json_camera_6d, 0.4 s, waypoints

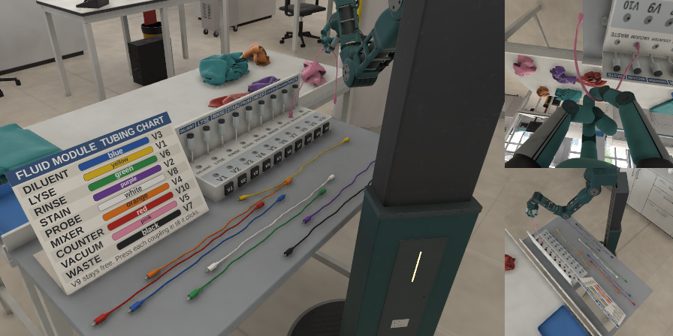R 273 -437 1511, -33 51 80, -89 11 -44, 11, tips 0 29 105, 8 5 150, -3 2 147. Base. Camera 1625, 0 -84 -54
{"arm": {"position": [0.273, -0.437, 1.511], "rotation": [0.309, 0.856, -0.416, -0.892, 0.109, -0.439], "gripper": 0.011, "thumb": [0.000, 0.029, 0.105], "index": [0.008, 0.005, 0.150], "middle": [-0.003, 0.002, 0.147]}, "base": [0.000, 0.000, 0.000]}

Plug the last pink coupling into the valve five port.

{"arm": {"position": [0.274, -0.437, 1.502], "rotation": [0.308, 0.859, -0.409, -0.892, 0.111, -0.438], "gripper": 0.000, "thumb": [0.000, 0.030, 0.106], "index": [-0.002, -0.001, 0.144], "middle": [0.002, -0.001, 0.144]}, "base": [-0.096, 0.000, 0.000]}
